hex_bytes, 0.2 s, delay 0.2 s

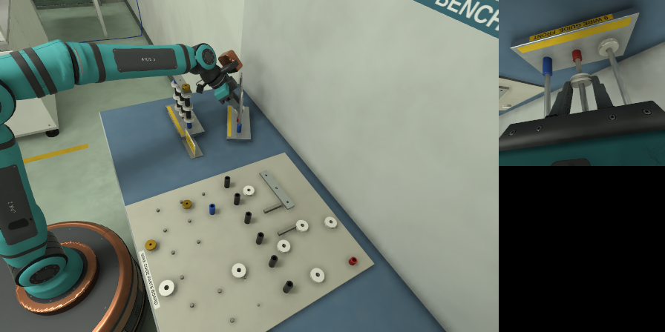R 23 609 822, 63 78 3, -4 0 100, 34. Base. Camera 701, 7 75 65, 100 -10 0

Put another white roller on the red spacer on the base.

7FD7FD80980080080098C800800800
